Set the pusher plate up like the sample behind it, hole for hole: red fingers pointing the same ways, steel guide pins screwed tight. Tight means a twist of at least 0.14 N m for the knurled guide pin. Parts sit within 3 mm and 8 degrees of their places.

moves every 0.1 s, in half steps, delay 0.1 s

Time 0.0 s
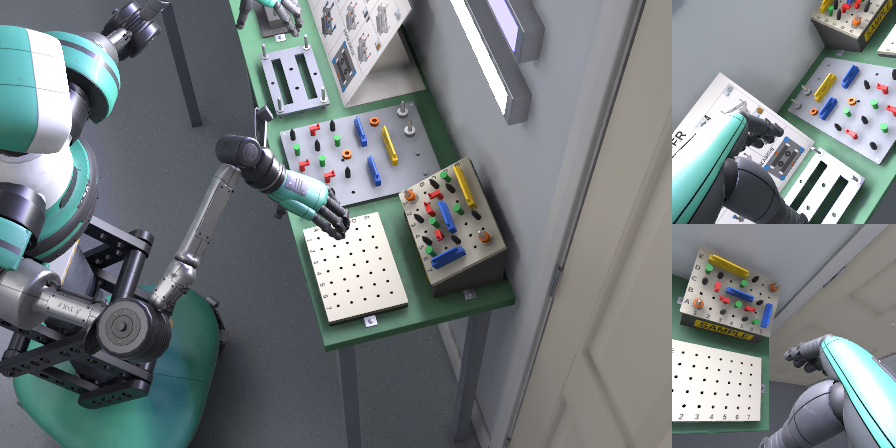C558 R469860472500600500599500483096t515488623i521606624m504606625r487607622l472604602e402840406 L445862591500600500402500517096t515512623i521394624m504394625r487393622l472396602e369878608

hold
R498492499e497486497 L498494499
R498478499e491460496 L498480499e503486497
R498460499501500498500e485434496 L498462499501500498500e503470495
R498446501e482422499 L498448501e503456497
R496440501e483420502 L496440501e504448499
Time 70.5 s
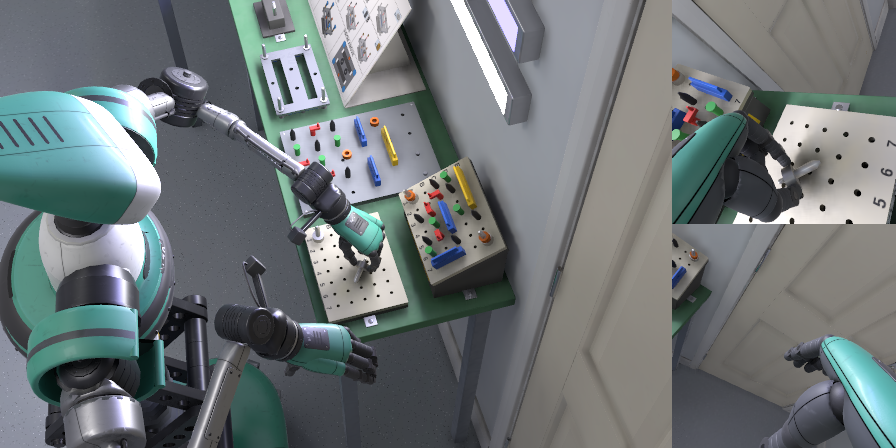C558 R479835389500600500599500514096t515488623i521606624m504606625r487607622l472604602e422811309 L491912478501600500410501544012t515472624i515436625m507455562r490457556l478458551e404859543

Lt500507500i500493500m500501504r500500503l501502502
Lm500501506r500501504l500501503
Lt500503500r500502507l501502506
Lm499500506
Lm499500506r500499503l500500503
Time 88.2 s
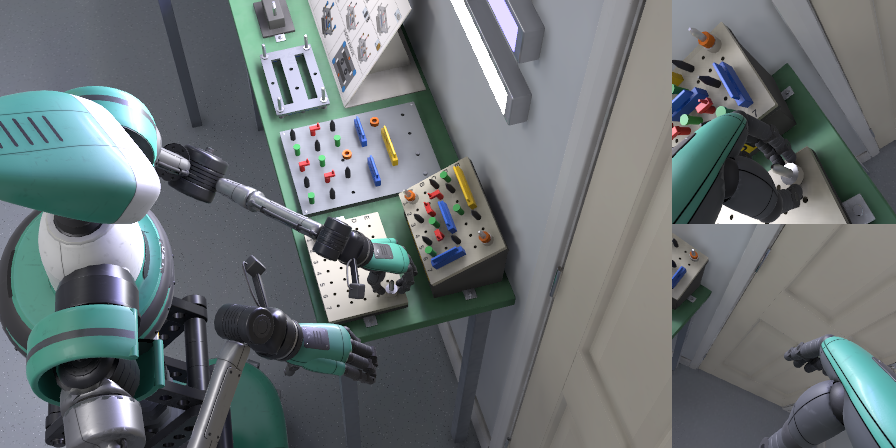C558 R479835389500600500599500514096t515488623i521606624m504606625r487607622l472604602e422811309 L505913465501600500406501466022t515473624i524436626m507436626r490460566l479460559e412878510

L501500498503380500500t500496500i500502499m500501499
L500498497503416500500t501498500i499503499m500502499
Lt502490498i499505499m499504498r500500499l500500499
L498498499502494501500t503485496i499508498m499509497r500500497l500500497
L498498499502506501500t503483494i499509497m499510496
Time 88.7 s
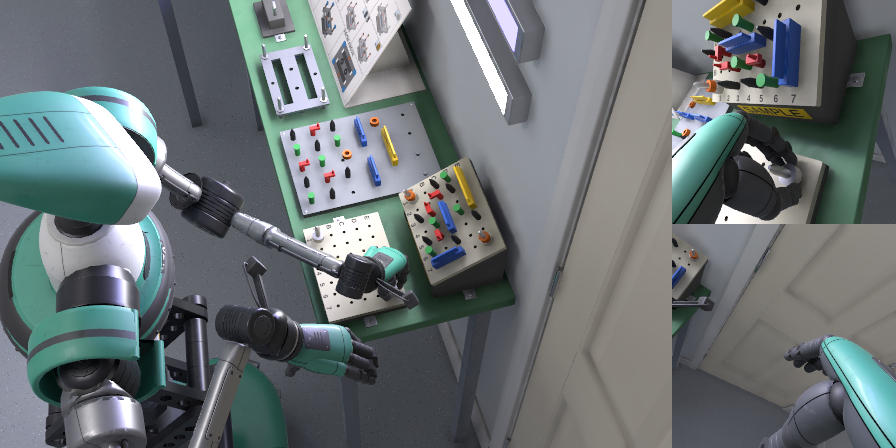C558 R479835389500600500599500514096t515488623i521606624m504606625r487607622l472604602e422811309 L505914465501600501450502414018t515471625i524439626m506437626r490460565l479460559e421878490

L500500500502542501500t502482495i498510497m500511496r500500497
L500500500500584500500i498510497r500500497l501499498e469506587
L497498500500612500500l501499498e457504606
L497500500500620500500t502482494r500500497l500499498
L497500500498622499500
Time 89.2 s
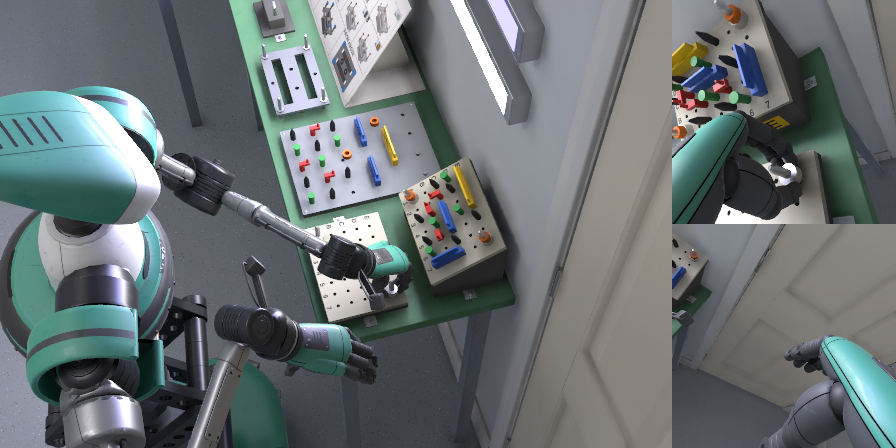C558 R479835389500600500599500514096t515488623i521606624m504606625r487607622l472604602e422811309 L505914465501600502410502457016t516470625i524440626m507439626r490460561l479459555e416878503

L497500500497620500500r500499497l500500498
L499500502497618500500
L499500502497616500500t501483495r500499498l500499498
L498500503497614500500
L499500504499610502500r499499499l500499498
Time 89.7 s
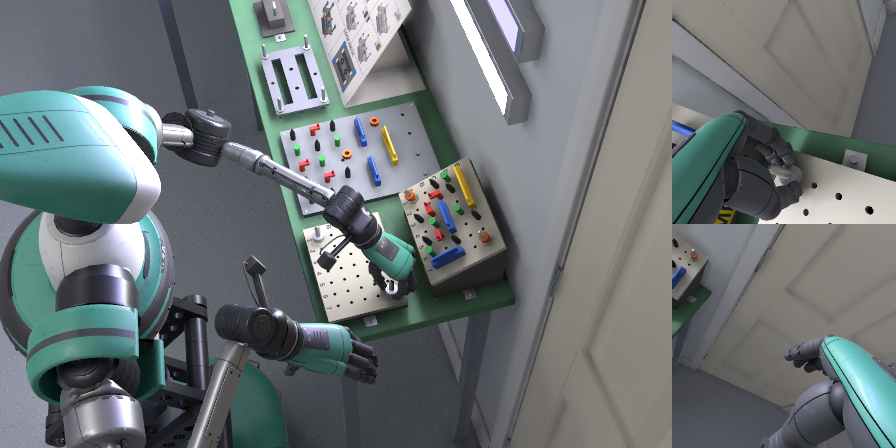C558 R479835389500600500599500514096t515488623i521606624m504606625r487607622l472604602e422811309 L505914465501600500417501556016t516470624i524440626m507439626r490459557l478459552e415869525

L500500503499612502500
L500500503499616502500
L500500503497620500500t500483495r500499499
L500500503497620500500
L500500503499616502500
